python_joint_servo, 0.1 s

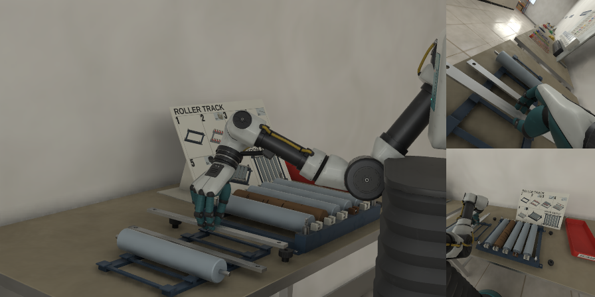R joints 27 -8 87 26 -96 -57, 519 -82 63, 0 0 -100, 41 91 0, 14, tips 14 32 124, 24 61 125, 5 61 125, -10 43 56, -22 42 51. Torso joints 430. Base. Camera 189 1366 532, 21 -96 -19, -97 -22 5
arm.servo_j([0.472, -0.135, 1.522, 0.449, -1.670, -0.992])
arm.gripper.move(0.014)
arm.move_thumb(0.014, 0.032, 0.124)
arm.move_index(0.024, 0.061, 0.125)
arm.move_middle(0.005, 0.061, 0.125)
arm.move_ring(-0.010, 0.043, 0.056)
arm.move_little(-0.022, 0.042, 0.051)
torso.move(0.430)
base.move(0.000, 0.000, 0.000)

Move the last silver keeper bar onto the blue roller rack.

arm.servo_j([0.460, -0.131, 1.479, 0.452, -1.622, -1.017])
arm.gripper.move(0.000)
arm.move_thumb(0.017, 0.065, 0.110)
arm.move_index(0.021, 0.045, 0.118)
arm.move_middle(0.005, 0.045, 0.117)
arm.move_little(-0.021, 0.041, 0.052)
